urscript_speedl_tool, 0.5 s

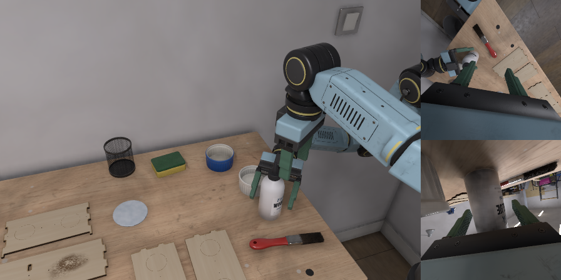R 155 660 639, -35 38 -86, 93 0 -38, 89. L 166 453 537, 0 100 0, -63 0 -78, 66. Camera 727, 0 59 81, 100 0 0

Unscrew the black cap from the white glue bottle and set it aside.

speedl(in_tool([0.001, 0.000, -0.001, 0.00, 0.00, 0.00]), a=5) # right
rq_move(83) # right
speedl(in_tool([0.000, 0.000, 0.000, 0.00, 0.00, 0.00]), a=5) # left
rq_move(102) # left
